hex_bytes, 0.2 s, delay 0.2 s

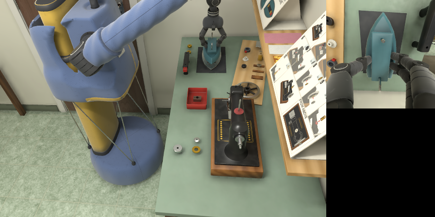R 200 916 1440, 0 100 1, -99 0 14, 47, tips 0 -35 176, 15 34 178, -15 35 178. Base. Camera 1801, -7 70 71, 100 9 0

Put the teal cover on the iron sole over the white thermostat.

7FF80987B800800800CAD800800800800800800800800800800800800
